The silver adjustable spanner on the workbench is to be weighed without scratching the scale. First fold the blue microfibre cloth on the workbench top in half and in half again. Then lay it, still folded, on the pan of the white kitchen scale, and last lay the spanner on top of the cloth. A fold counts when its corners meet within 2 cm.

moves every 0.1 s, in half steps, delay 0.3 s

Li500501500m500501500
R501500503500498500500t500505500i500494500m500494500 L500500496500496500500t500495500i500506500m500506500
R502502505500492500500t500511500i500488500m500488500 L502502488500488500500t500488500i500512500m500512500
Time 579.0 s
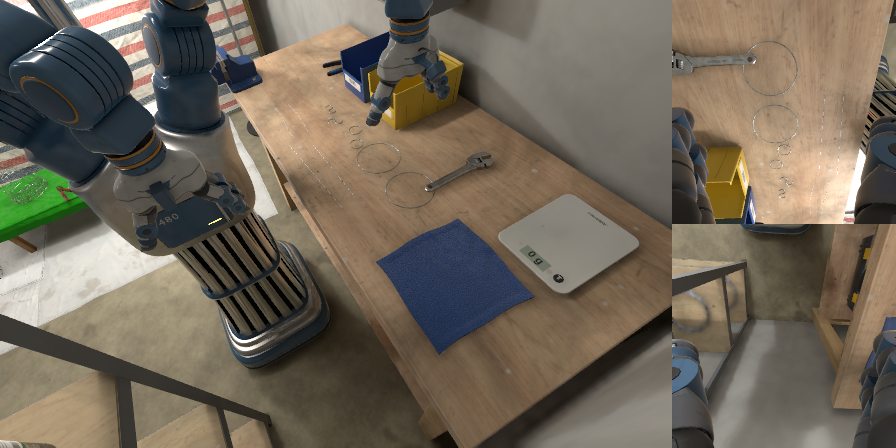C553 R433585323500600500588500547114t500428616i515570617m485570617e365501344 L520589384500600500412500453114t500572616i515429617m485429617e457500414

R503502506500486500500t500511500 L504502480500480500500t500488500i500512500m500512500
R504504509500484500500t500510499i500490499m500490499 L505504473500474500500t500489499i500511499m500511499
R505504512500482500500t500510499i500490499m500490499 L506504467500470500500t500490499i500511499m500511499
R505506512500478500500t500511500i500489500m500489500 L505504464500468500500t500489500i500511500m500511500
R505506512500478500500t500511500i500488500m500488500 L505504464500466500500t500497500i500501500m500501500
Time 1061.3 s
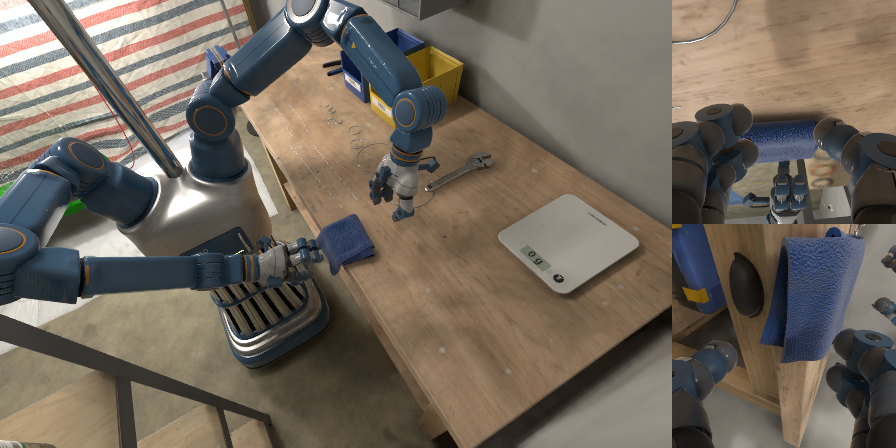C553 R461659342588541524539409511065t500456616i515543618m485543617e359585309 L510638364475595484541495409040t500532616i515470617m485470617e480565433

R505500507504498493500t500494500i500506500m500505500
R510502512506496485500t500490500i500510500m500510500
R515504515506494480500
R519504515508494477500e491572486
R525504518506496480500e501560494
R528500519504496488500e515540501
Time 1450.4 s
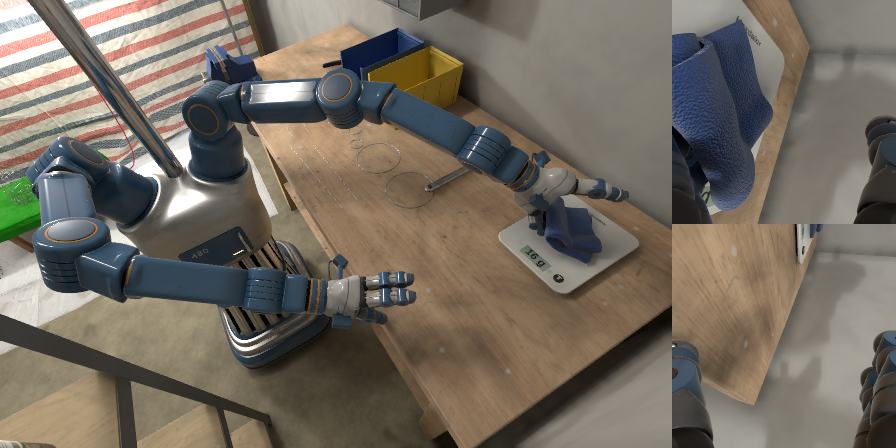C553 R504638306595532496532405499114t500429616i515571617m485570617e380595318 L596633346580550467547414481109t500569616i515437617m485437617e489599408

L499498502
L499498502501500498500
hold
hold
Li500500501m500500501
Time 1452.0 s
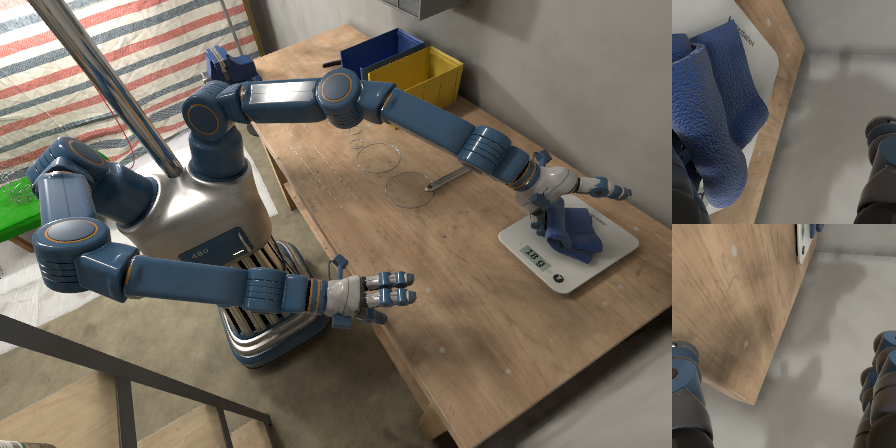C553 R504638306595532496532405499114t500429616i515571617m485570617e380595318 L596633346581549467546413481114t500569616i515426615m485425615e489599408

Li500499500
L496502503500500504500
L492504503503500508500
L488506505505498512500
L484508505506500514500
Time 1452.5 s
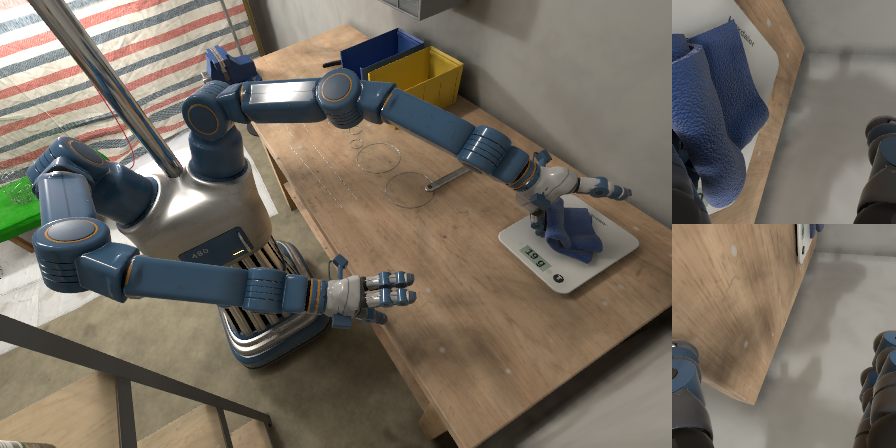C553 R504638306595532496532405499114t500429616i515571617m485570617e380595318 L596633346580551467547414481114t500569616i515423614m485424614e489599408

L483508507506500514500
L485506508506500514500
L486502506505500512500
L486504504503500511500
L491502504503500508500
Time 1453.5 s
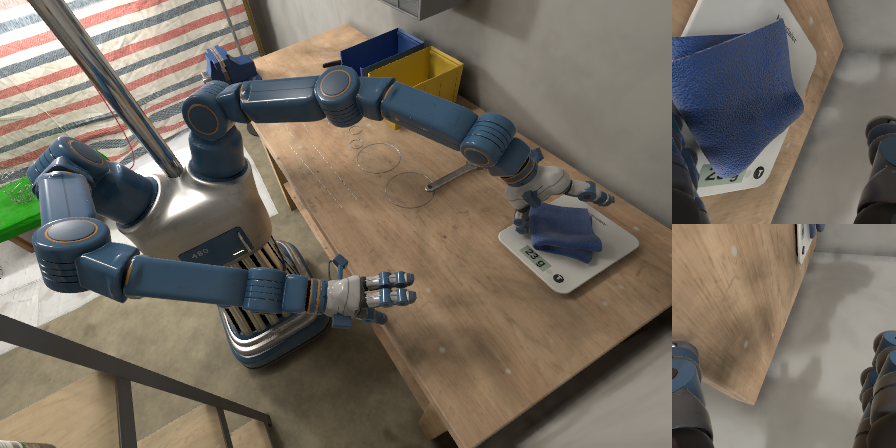C553 R504638306595532496532405499114t500429616i515571617m485570617e380595318 L591636348569566472562425476114t500569616i515423614m485423614e489597407

L479460518499500497500
L485448519497500494500
L494446524497500489500
L511456531495496484500
L528470537494494481500
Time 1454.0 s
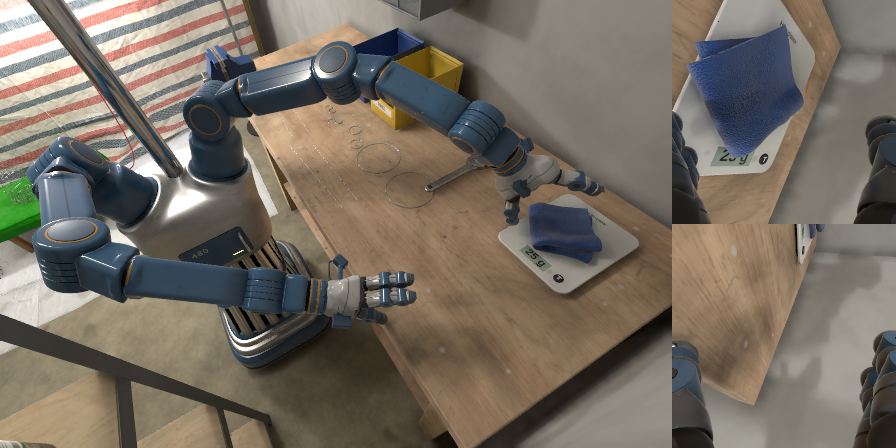C553 R504638306595532496532405499114t500429616i515571617m485570617e380595318 L585629352570565472561424476114t500569616i515423614m485423614e489587419

L540486539492492480500
L546500542492492480500
L547506540494492481500
L547506540494490481500
L547504540495490479500
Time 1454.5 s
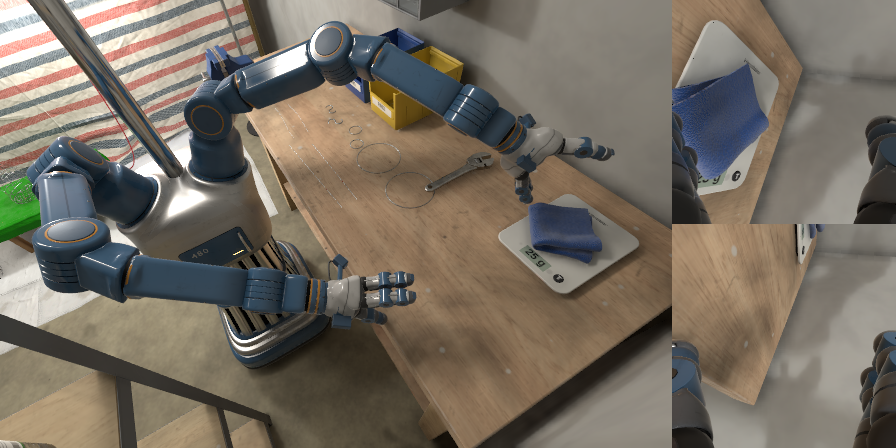C553 R504638306595532496532405499114t500429616i515571617m485570617e380595318 L593622362582551473548414484114t500569616i515423614m485423614e488584425

L547506540495490479500
L539504534493492483500
L528502524496494486500
L515500515
hold
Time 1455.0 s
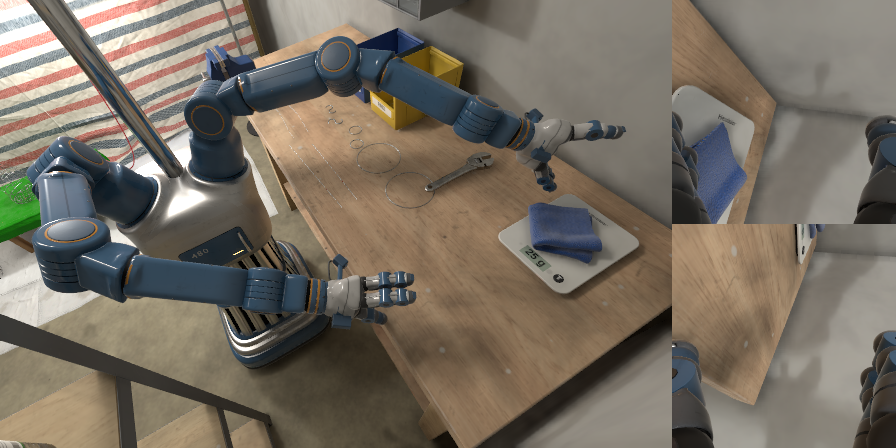C553 R504638306595532496532405499114t500429616i515571617m485570617e380595318 L605624372591535478534406492114t500569616i515423614m485423614e490592424

hold
L502500501492498503500t500497500i500509504m500510504
L501500503485496503500t500492500i500515504m500515504
L502498505478494507500t500488500i500518503m500518503
L501498507475492509500t500489500i500514501m500514501
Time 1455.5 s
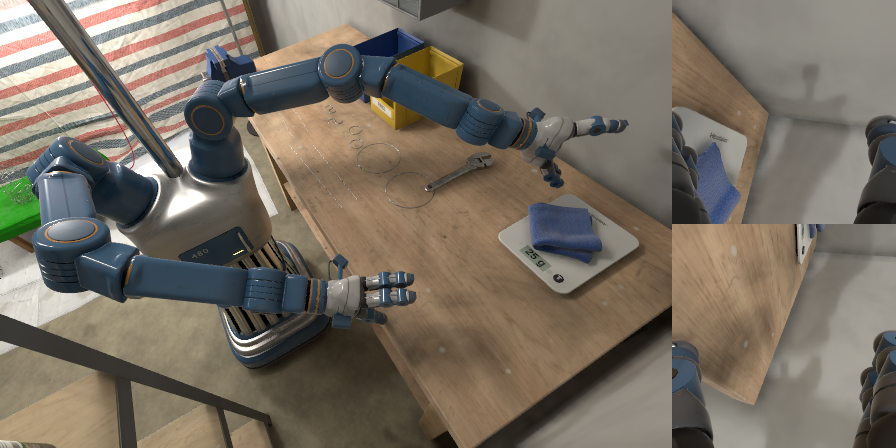C553 R504638306595532496532405499114t500429616i515571617m485570617e380595318 L607624374593532479531405495114t500568616i515424614m485425614e491594424

L502500505470492509500t500490500i500511500m500512500
L502502505468492510500t500490500i500511500m500512500e502516510
L503500508468492510500t500489500i500511500m500512500
L503502508469492511500t500490500i500511500m500512500
L502498505469492511500t500490500i500511500m500512500
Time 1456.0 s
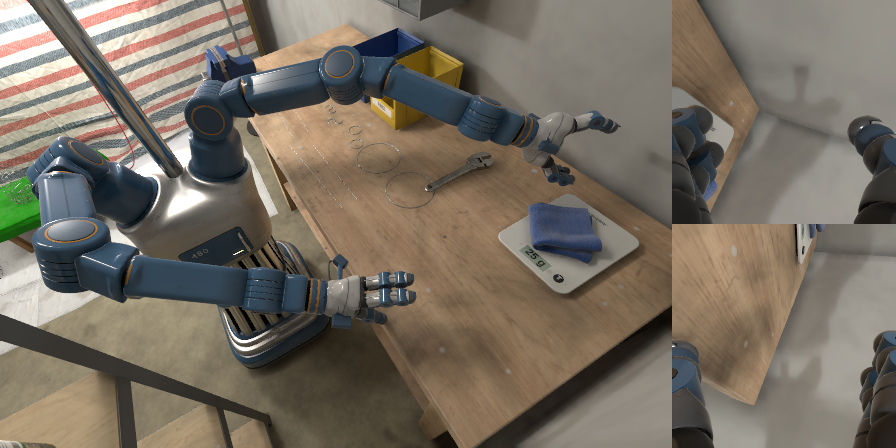C553 R504638306595532496532405499114t500429616i515571617m485570617e380595318 L608624375591534477538410521086t500554616i515445618m485446617e491596426

L501500507468490510500t500489500i500511500m500512500
L501502507468490510500t500488500i500512500m500512500
L503502508469492511500t500487499i500512500m500512500
L502500505469492511500t500494499i500513500m500511500
L501500507468492510500t500494500i500506500m500505500
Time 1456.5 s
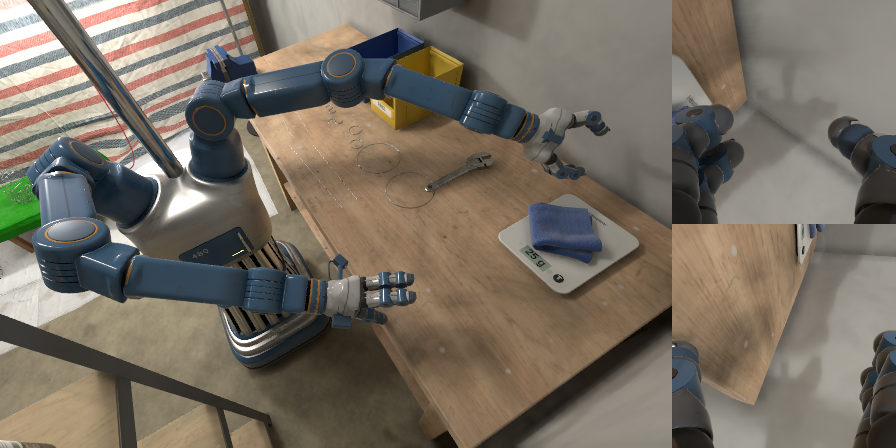C553 R504638306595532496532405499114t500429616i515571617m485570617e380595318 L608625377590536475544425550056t500539617i515460618m485462617e491599427

L502504510468492510500t500496500i500506500m500505500
L502508510469490511500t500497499i500502499m500502499
L502512510469490511500t500493497i500506498m500506498
L500516509469490511500t500499500i500502500m500501500
L500520513469490511500i500501500
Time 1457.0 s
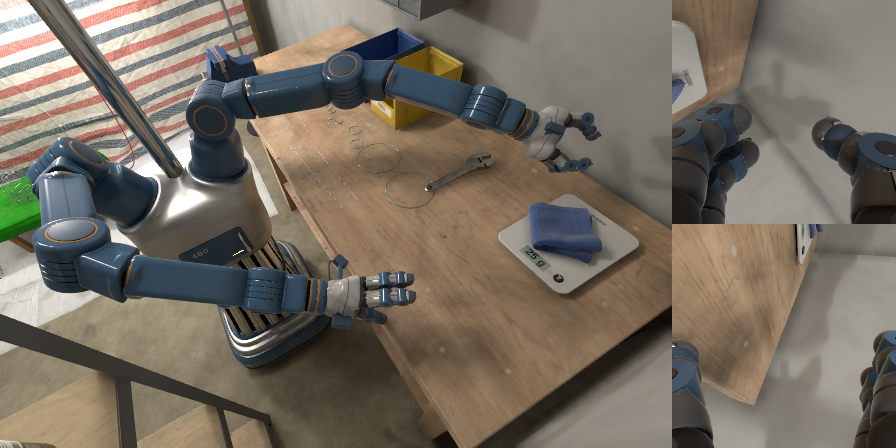C553 R504638306595532496532405499114t500429616i515571617m485570617e380595318 L609626379588537471545448573037t500530616i515470618m485471617e491601429

L499528515470492514500
L498534517470492514500
L500538518470490514500
L498538517472490515500
L498532517477492513500
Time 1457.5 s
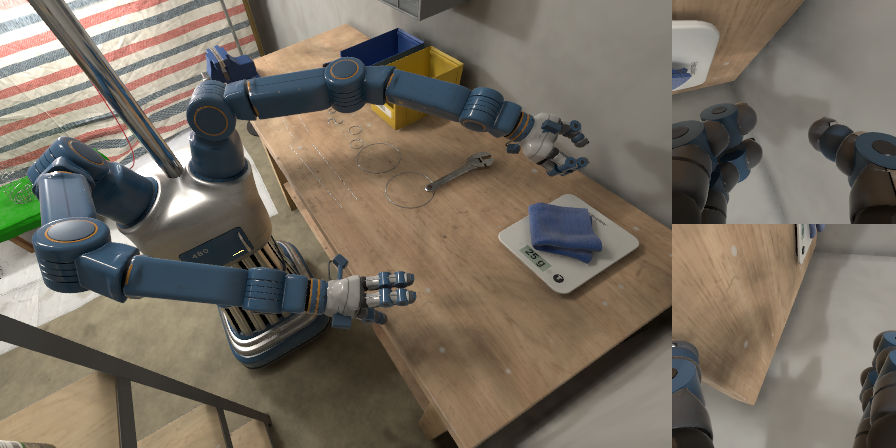C553 R504638306595532496532405499114t500429616i515571617m485570617e380595318 L609633383587538468542477588034t500529616i515472617m485473617e491606432

L498524512482494509500
L500516509487496507500
L500510504494498503500
hold
hold
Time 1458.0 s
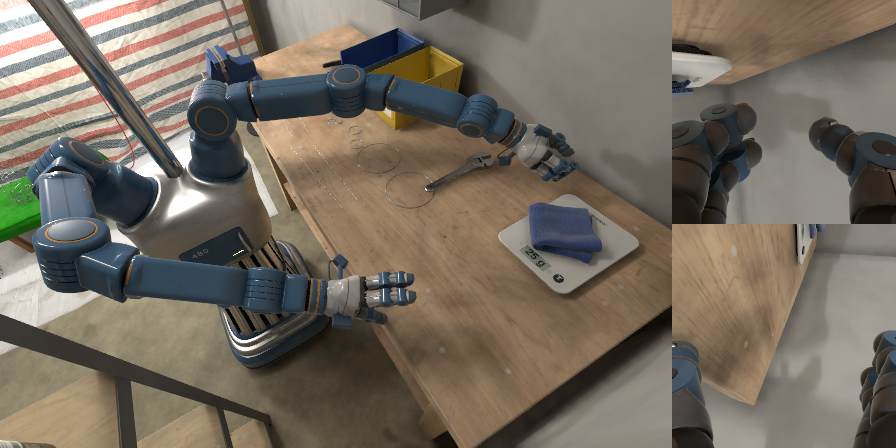C553 R504638306595532496532405499114t500429616i515571617m485570617e380595318 L609641387585541466537499593034t500529616i515472617m485472617e491611434

hold
L493498487
L488498476
L485496472
L485498469500498500500
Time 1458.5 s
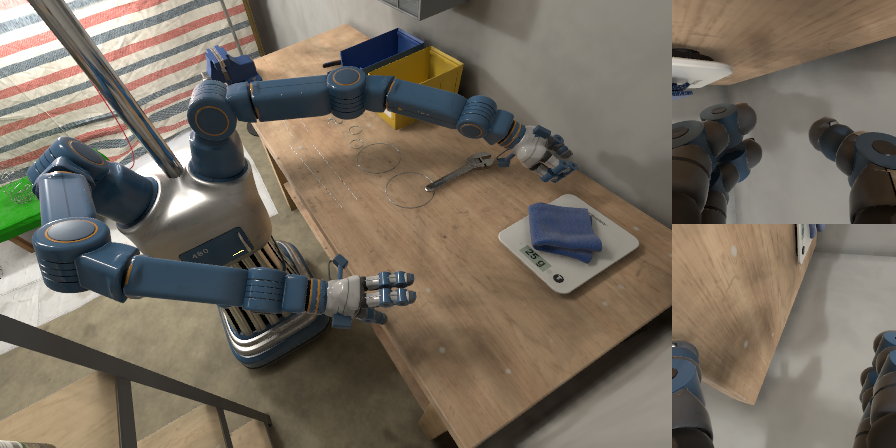C553 R504638306595532496532405499114t500429616i515571617m485570617e380595318 L608641386585541466537500593034t500529616i515472617m485472617e491611434

L485498469
L486498470
L487498473
L490500477
L493500487500498500500
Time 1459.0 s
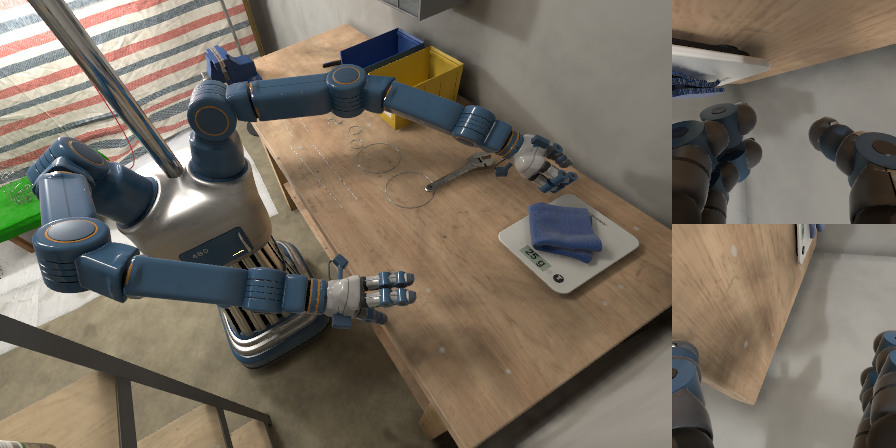C553 R504638306595532496532405499114t500429616i515571617m485570617e380595318 L604641377585541467536500593034t500529616i515472617m485472617e491610433

hold
L499498502500500500500
hold
hold
L498492499506502497500
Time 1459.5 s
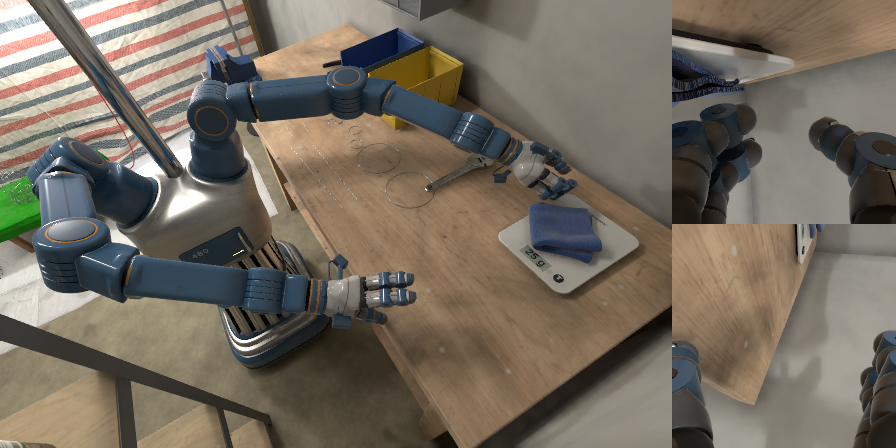C553 R504638306595532496532405499114t500429616i515571617m485570617e380595318 L603641374585541468535500594034t500529616i515472617m485472617e491610433

L495484497514506491500
L491474495520508488500
L489468494524510485500
L490466493525512484500
L490466493527512483500
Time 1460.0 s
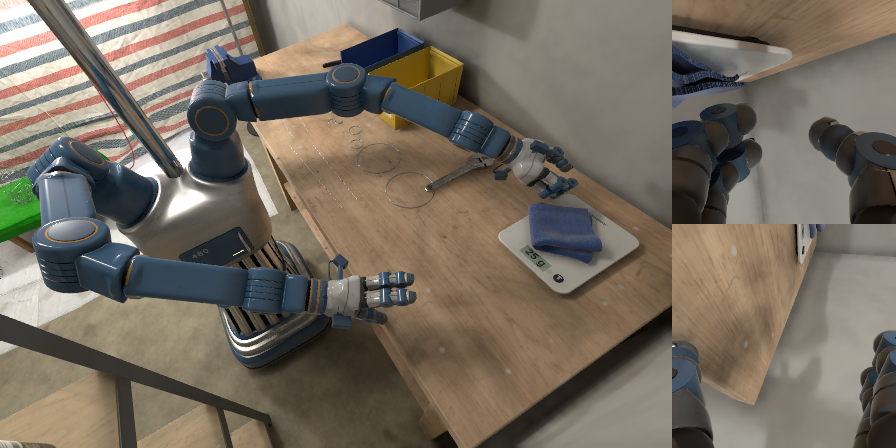C553 R504638306595532496532405499114t500429616i515571617m485570617e380595318 L602638374586539468539490592034t500529616i515472617m485472617e491608434

L491468491528512481500
L490470488528512481500
L492474485527510483500
L493478483528510481500
L492480480528510481500
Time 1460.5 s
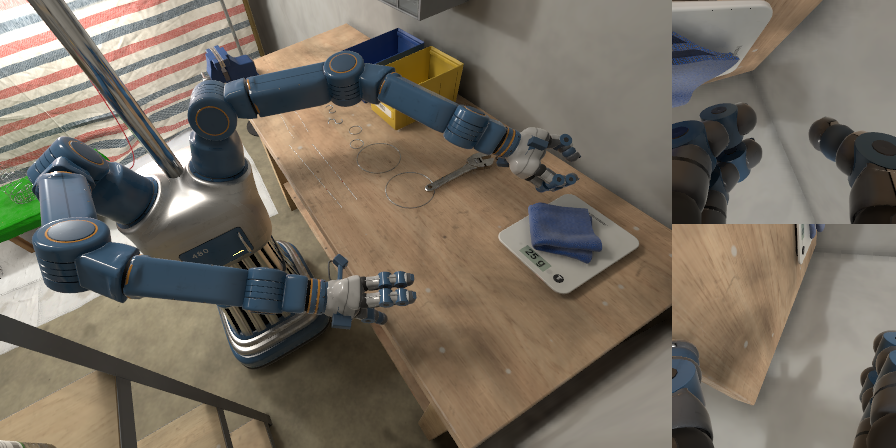C553 R504638306595532496532405499114t500429616i515571617m485570617e380595318 L599629371589532467544460580034t500529616i515472617m485472617e491602436

L494482481528508481500
L495484479528508481500
L494486477526508480500
L495486475526508480500
L496488478528508481500
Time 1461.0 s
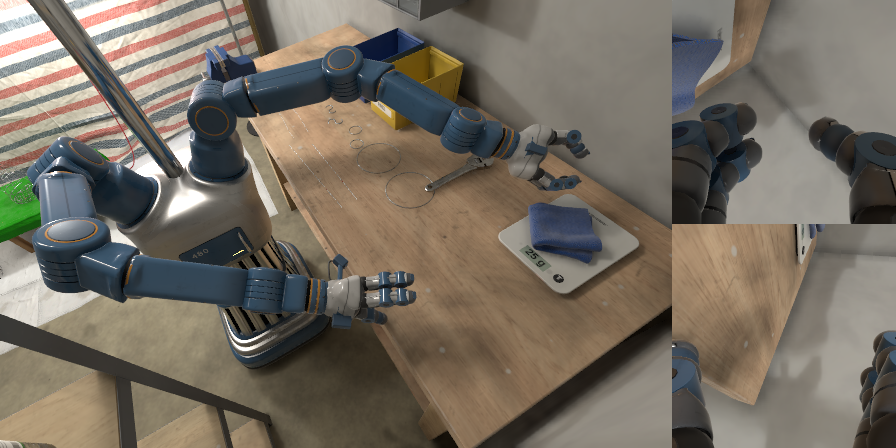C553 R504638306595532496532405499114t500429616i515571617m485570617e380595318 L598624366591525467541433562034t500529616i515472617m485472617e491600434

L496488478528508481500
L494488477528508481500
L496488478528508481500
L497488476526508480500
L496488473526508480500
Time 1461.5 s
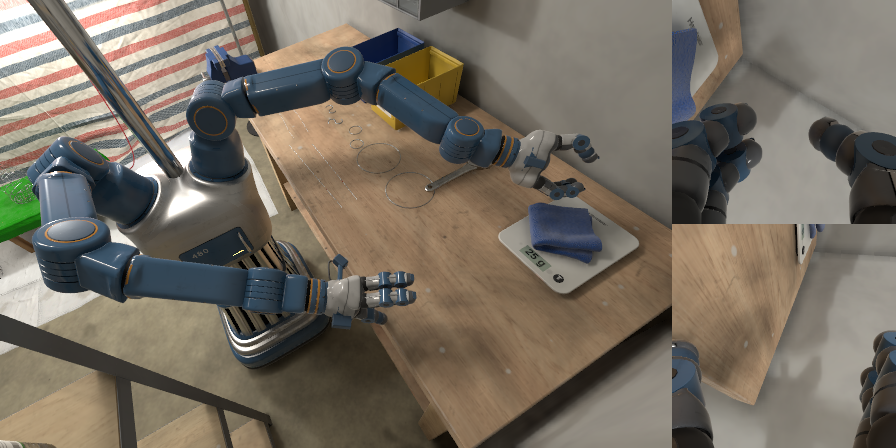C553 R504638306595532496532405499114t500429616i515571617m485570617e380595318 L597621359592517466530413539034t500529616i515472617m485472617e491599430

L497490471529508479500
L499492463527508478500
L502498454524506481500
L507502443520506483500
L512506439515504485500
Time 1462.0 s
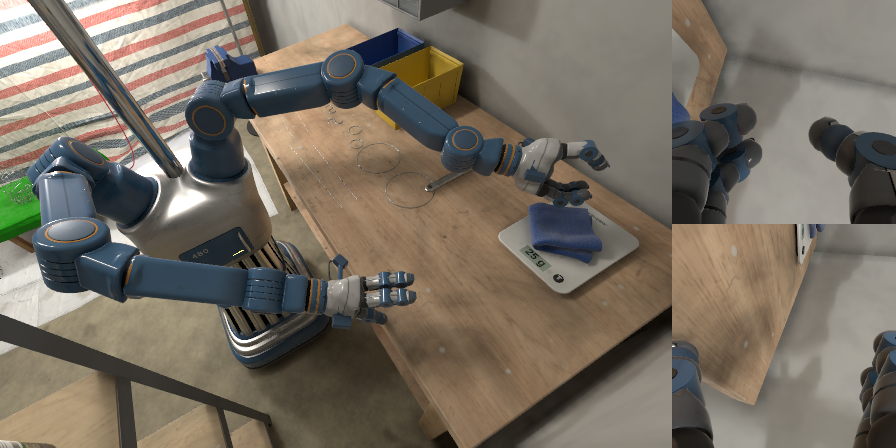C553 R504638306595532496532405499114t500429616i515571617m485570617e380595318 L596618351592508462514402512034t500529616i515472617m485472617e491599424

L512508447510502489500
L507508461505502494500
L503502481
L500500496
hold
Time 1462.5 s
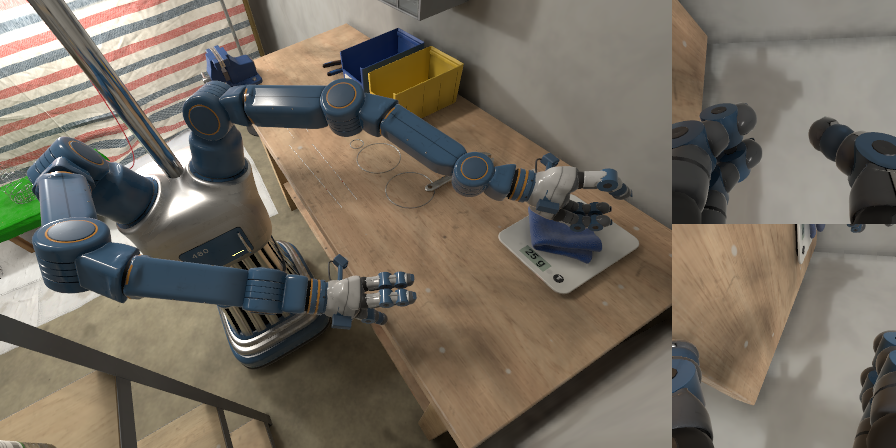C553 R504638306595532496532405499114t500429616i515571617m485570617e380595318 L599620336591503459502400499034t500529616i515472617m485472617e489606406

hold
Lt500509500i500493500m500493500
Lt500512501i500489502m500489502
Lt500512501i500489502m500489502
Lt500512500i500488502m500488502
Lt500511499i500488501m500488501
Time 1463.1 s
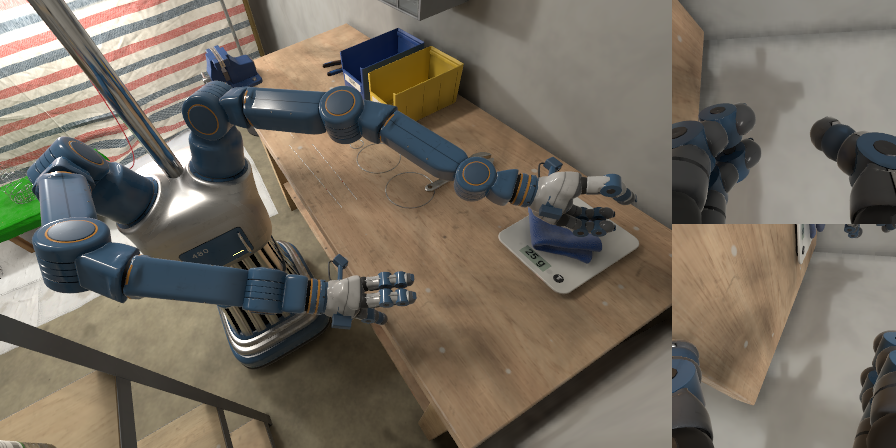C553 R504638306595532496532405499114t500429616i515571617m485570617e380595318 L599620336591502459502400499043t500534616i515468618m485468618e489607405

Lt500509499i500488500m500488500
Li500488500m500488500
Li500488499m500488499
Li500488499m500488499
Li500488498m500488498
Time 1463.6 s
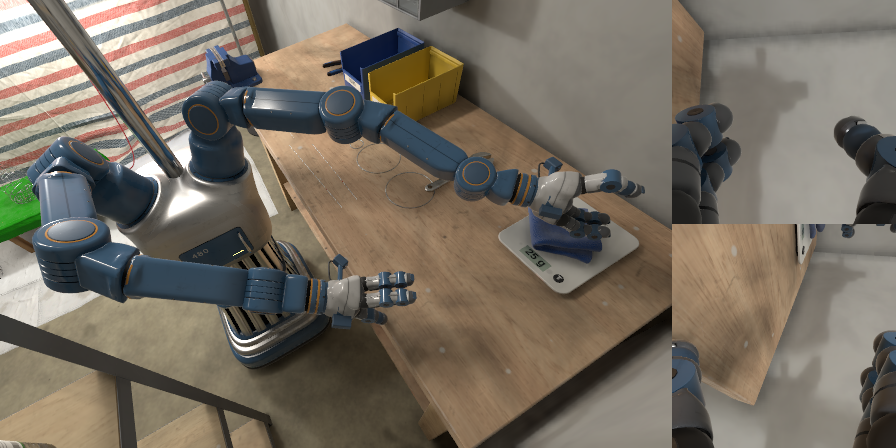C553 R504638306595532496532405499114t500429616i515571617m485570617e380595318 L599620336591502459502400499073t500548616i515452620m485452620e489607405

Li500488497m500488497
Li500490497m500489497
Li500492498m500491498
L500506500i500494499
L498512499i500496499m500495499
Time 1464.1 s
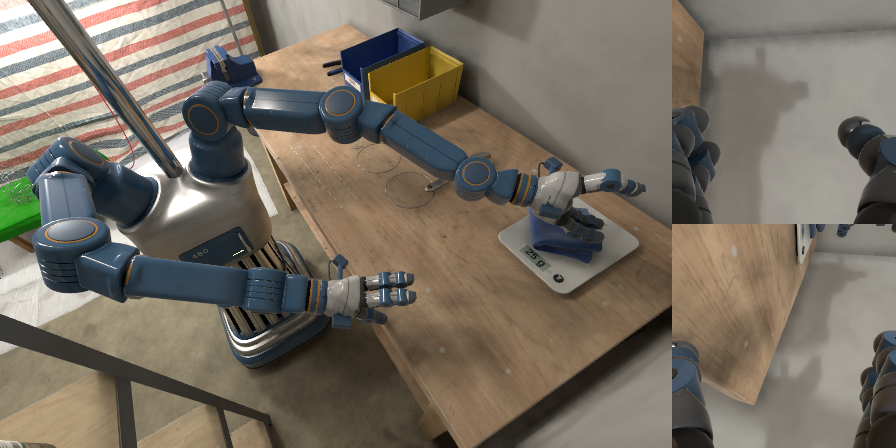C553 R504638306595532496532405499114t500429616i515571617m485570617e380595318 L599620336591502459502400499090t500549616i515437617m485437617e489607405

L498514499i500496499m500495498
L499510502i500496499m500495498
L499504502i500496499m500495498
Li500496499
Li500496499m500497499
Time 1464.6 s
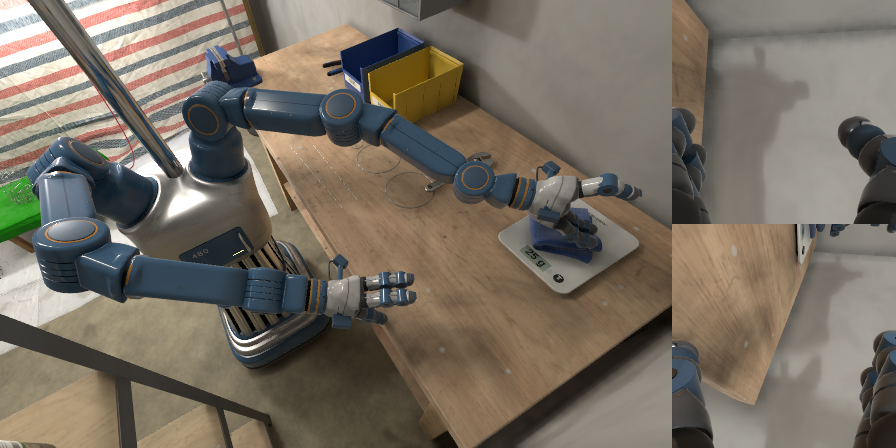C553 R504638306595532496532405499114t500429616i515571617m485570617e380595318 L599623336591502459502400499098t500549616i515430616m485428615e489609405

Li500496499m500497499
hold
L499504502496500500500i500499499m500499500
L501510503492500503500
L503514504489500503500
L501514503489500503500
L500512504491500504500
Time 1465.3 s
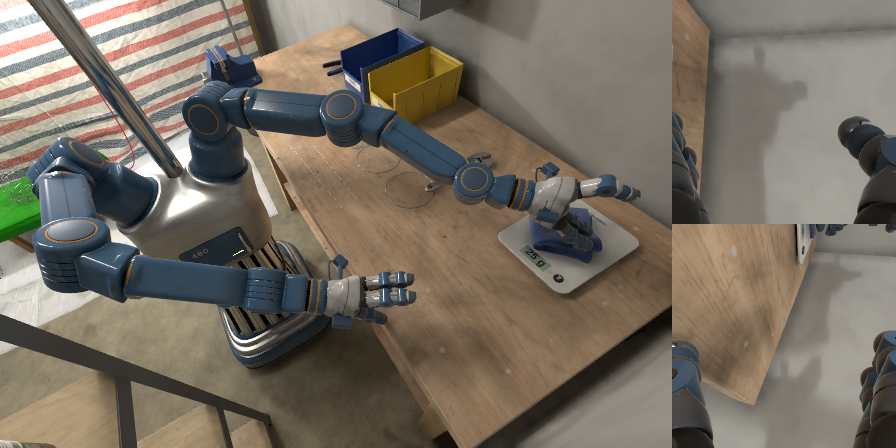C553 R504638306595532496532405499114t500429616i515571617m485570617e380595318 L599624336591502459503400501104t500549616i515423614m485423613e489610405

L500510504491500504500
L499506502
L500502500
hold
hold
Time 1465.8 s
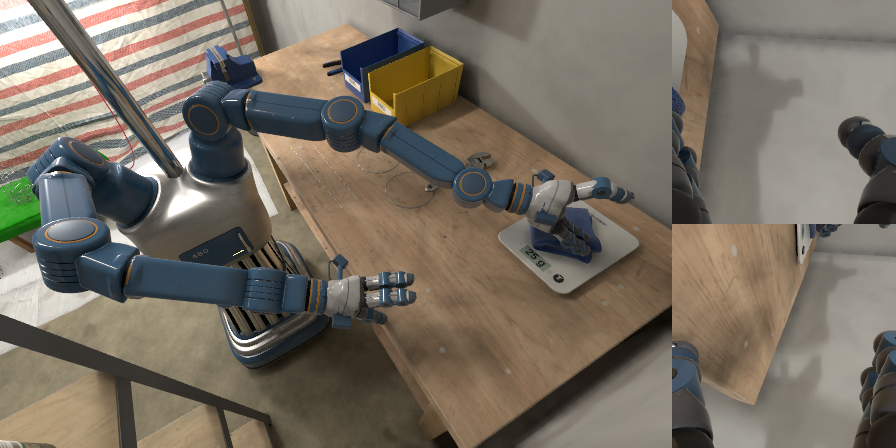C553 R504638306595532496532405499114t500429616i515571617m485570617e380595318 L599627337591502459506401510103t500549616i515424614m485423614e488613405

L498502499
L498506495
L497504492
L494502490
L494500490
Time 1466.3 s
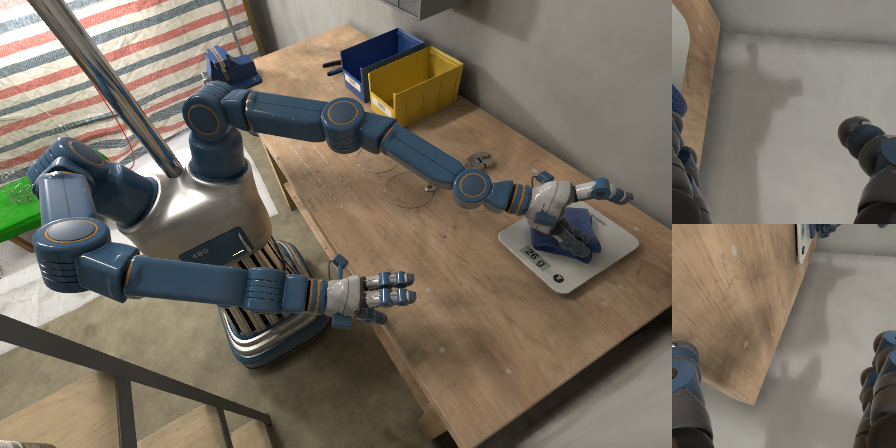C553 R504638306595532496532405499114t500429616i515571617m485570617e380595318 L599628336591502459506401510103t500549616i515423613m485423614e488614404

L494498490
L497498494
hold
hold
L499492502
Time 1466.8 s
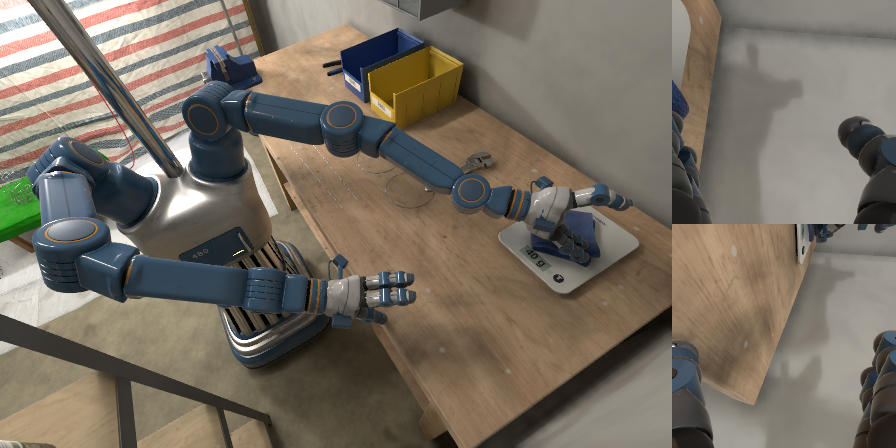C553 R504638306595532496532405499114t500429616i515571617m485570617e380595318 L598628333591502459506401510103t500549616i515424614m485423614e488614402

L499486502499500502500
L500484500
L497484496
L496490491
L494498490
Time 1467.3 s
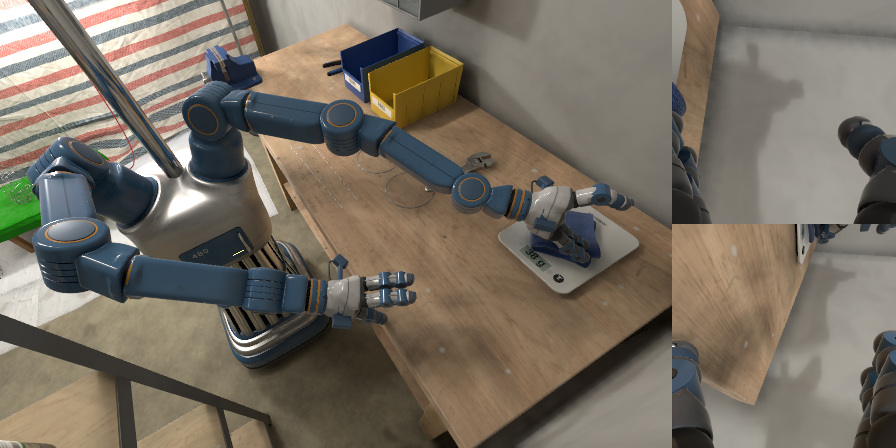C553 R504638306595532496532405499114t500429616i515571617m485570617e380595318 L598626334591502459507401510103t500549616i515424613m485423614e488613402

L495508493
L497514496
L498514499
L496512498
L496508495
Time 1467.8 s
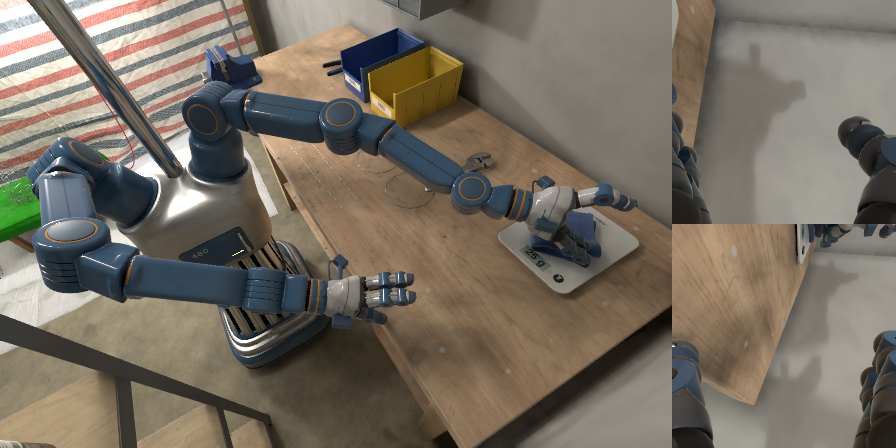C553 R504638306595532496532405499114t500429616i515571617m485570617e380595318 L597626331591502459507401510103t500549616i515423613m485423614e487613401

L492504489
L491500486
L493498487
L497498494
hold
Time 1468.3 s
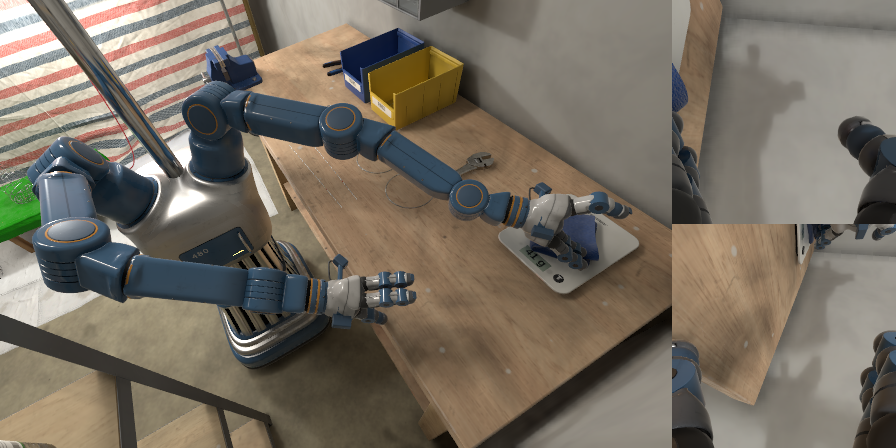C553 R504638306595532496532405499114t500429616i515571617m485570617e380595318 L596629329591502459507401510103t500549616i515424614m485423614e487614400

hold
L500484500
L497466501
L497458505502502501500
L499458511
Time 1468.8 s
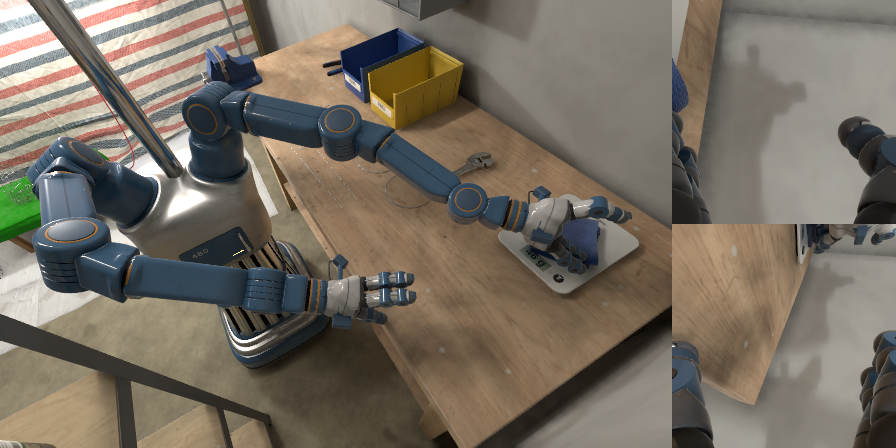C553 R504638306595532496532405499114t500429616i515571617m485570617e380595318 L595628328591502459507401510103t500549616i515424614m485423614e487613399

L500460513501500503500
L499462515502500505500
L498460517502500505500
L498460517503500504500
L500460518503500504500
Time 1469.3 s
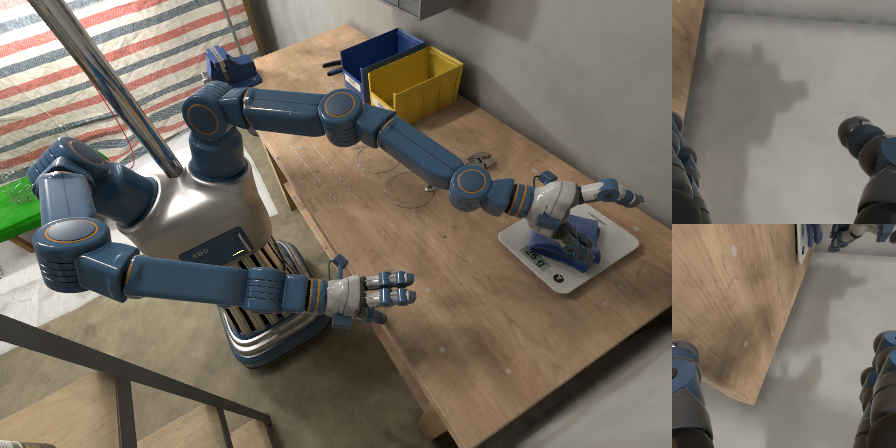C553 R504638306595532496532405499114t500429616i515571617m485570617e380595318 L595618330591504459509401509103t500549616i515423613m485423614e489604405

L498460517502500505500
L498460517502500505500
L497460519502500505500
L498464517503500504500
L500470513503500504500
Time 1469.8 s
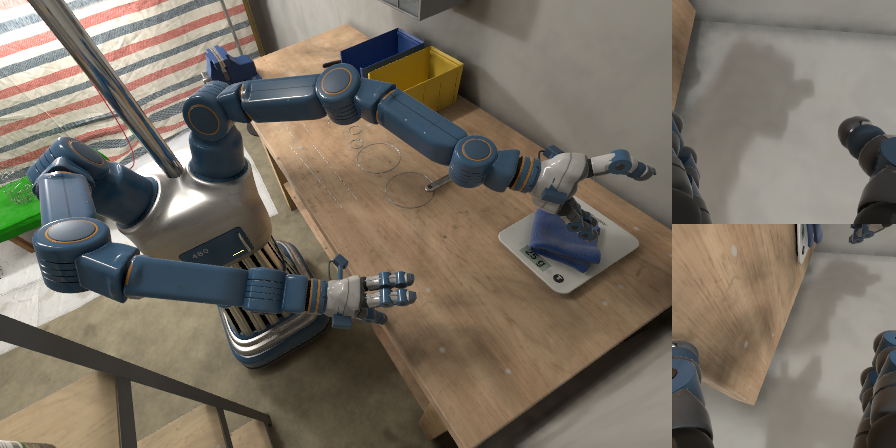C553 R504638306595532496532405499114t500429616i515571617m485570617e380595318 L595607335591509459513401507103t500549616i515423613m485423614e489594411

L501482507
hold
hold
L500510504501494498500
L498520508504486497500
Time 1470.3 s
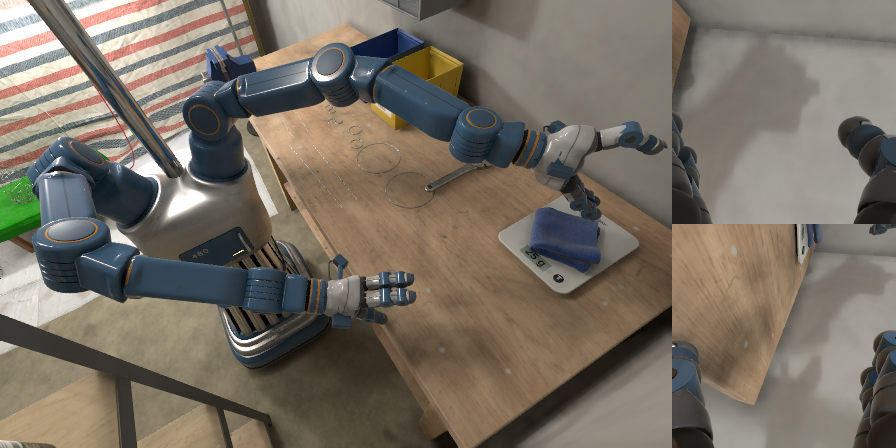C553 R504638306595532496532405499114t500429616i515571617m485570617e380595318 L594600338590512459516401506103t500549616i515423613m485423614e488588412

L499534511505478496500
L500542513506472497500
L500546513507470495500
L499546515507468495500
L499548515507468495500
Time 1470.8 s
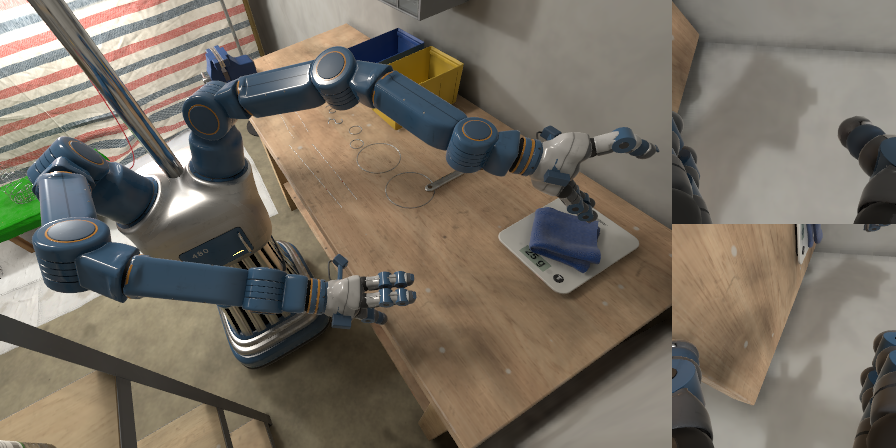C553 R504638306595532496532405499114t500429616i515571617m485570617e380595318 L594606340595511471513401505103t500549616i515423613m485423614e489592410

L500546513507472495500
L499544511505478496500
L498542508504484497500
L498538504
L499532502
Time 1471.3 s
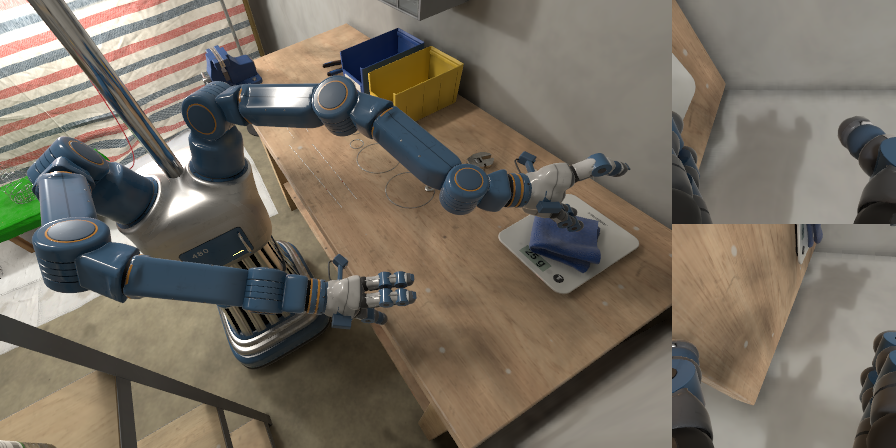C553 R504638306595532496532405499114t500429616i515571617m485570617e380595318 L594619343600508498508400501103t500549616i515423613m485423614e487602398

L499526502
L499522502
L499512502
hold
L500500500
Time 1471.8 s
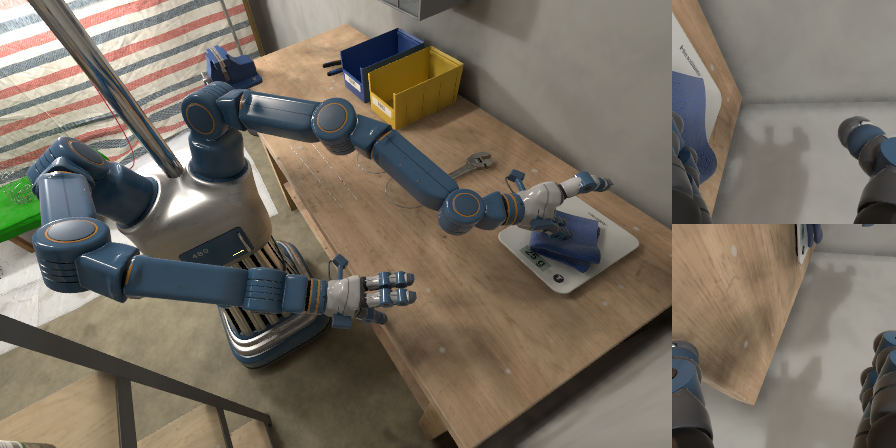C553 R504638306595532496532405499114t500429616i515571617m485570617e380595318 L594628344600507503507400500103t500549616i515423613m485423614e486608395

hold
hold
L500502500500498500500
hold
L498504499
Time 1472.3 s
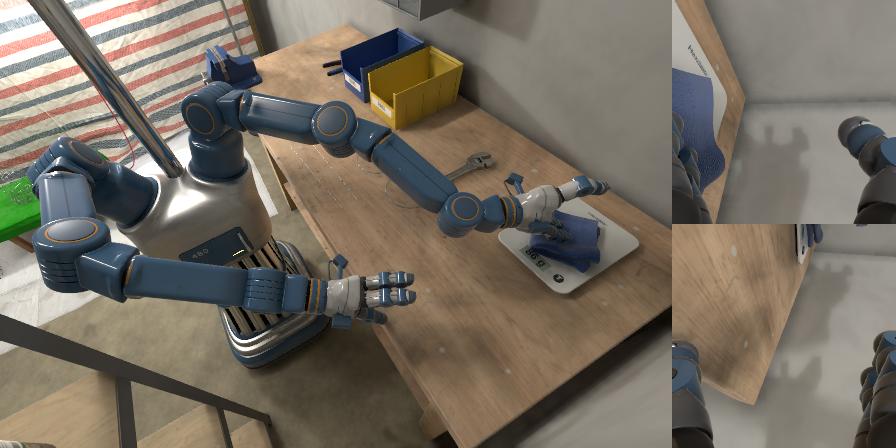C553 R504638306595532496532405499114t500429616i515571617m485570617e380595318 L594629344600507503507400500103t500549616i515424613m485423614e485608395

L499502502498500499500
L499502502498504499500
L498500504500510500500
L498500504500514500500
L497500505500516500500
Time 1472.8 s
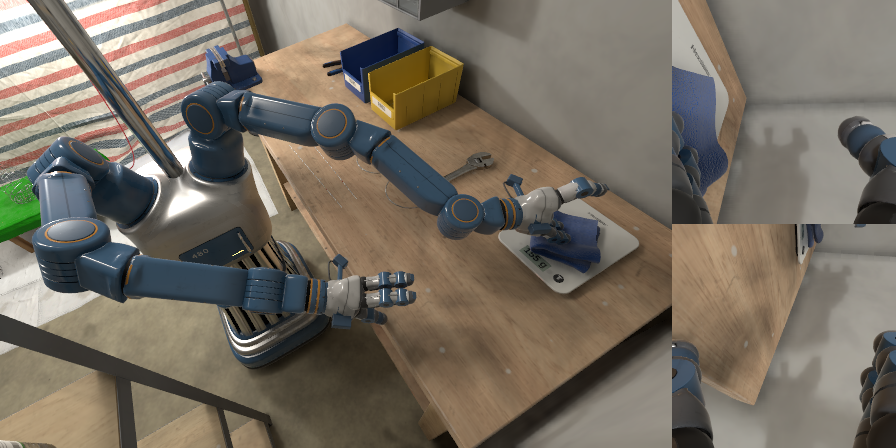C553 R504638306595532496532405499114t500429616i515571617m485570617e380595318 L594630344600507504507400501103t500549616i515424614m485424614e485609395

L495500504500518500500
L495498504500520500500
L495500504500522500500
L495500506500522500500
L495498506500524500500
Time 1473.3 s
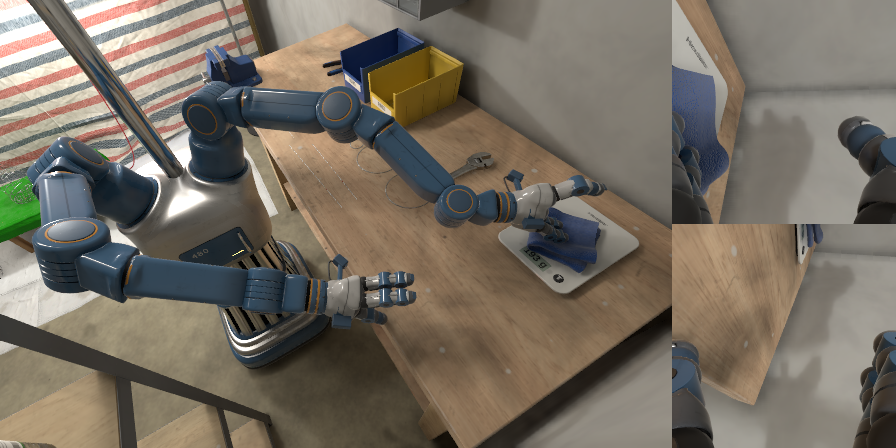C553 R504638306595532496532405499114t500429616i515571617m485570617e380595318 L593630345599507489507400500103t500549616i515424614m485424615e489604406

L493500505500526500500
L493500505500526500500
L495500506500526500500
L495500506500528500500
L495500506500528500500
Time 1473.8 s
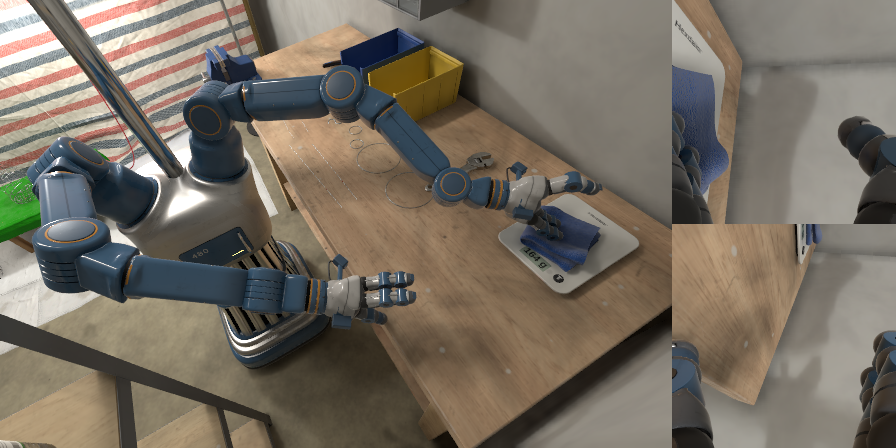C553 R504638306595532496532405499114t500429616i515571617m485570617e380595318 L592630346594506468506400498103t500549616i515424614m485424615e491600418

L493498505500528500500
L491500504500528500500
L491500504500528500500
L494498503500528500500
L493498505500528500500
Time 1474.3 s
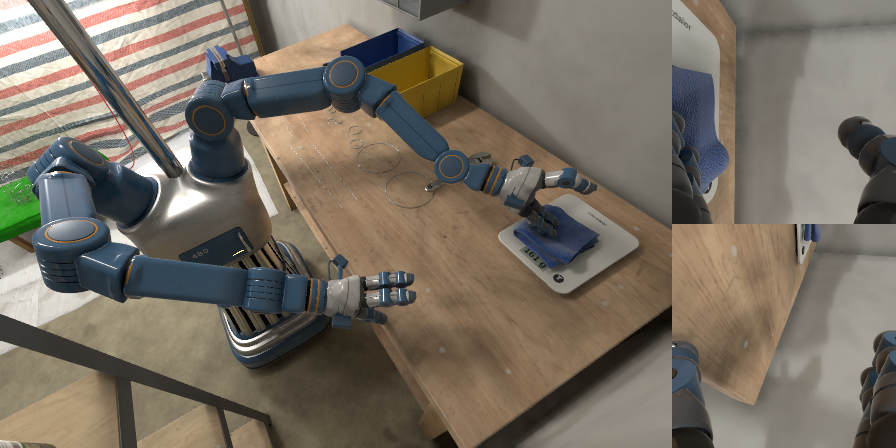C553 R504638306595532496532405499114t500429616i515571617m485570617e380595318 L590629347583507445506400497103t500549616i515424614m485424615e491604429

L495500509500524500500
L497500514500522500500e485588490
L496502512500522500500e488556480
L495500506498522499500e494528477
L494500503498522499500e498512474
